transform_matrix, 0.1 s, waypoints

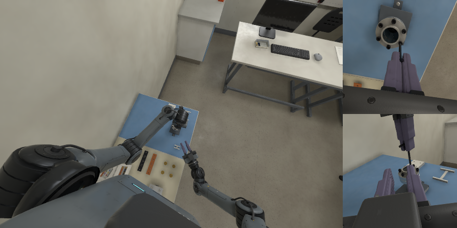R 309 -20 181, 61 79 0, 79 -61 0, 24. L 406 67 191, 0 0 -100, 22 -97 0, 4. Base. Camera 207 25 1012, 29 16 -94, 47 -88 0
right matrix: 0.002 0.789 0.615 0.309 0.000 -0.615 0.789 -0.020 1.000 -0.001 -0.001 0.181; gripper: 0.024
left matrix: 0.974 0.225 -0.001 0.406 0.225 -0.974 -0.002 0.067 -0.001 0.002 -1.000 0.191; gripper: 0.004
base: 0.000 0.000 0.000

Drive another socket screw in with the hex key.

right matrix: 0.002 0.788 0.615 0.309 0.000 -0.615 0.788 -0.019 1.000 -0.002 -0.001 0.181
left matrix: 0.649 0.761 0.000 0.404 0.761 -0.649 0.003 0.068 0.003 -0.002 -1.000 0.191; gripper: 0.000
base: 0.000 0.001 0.000
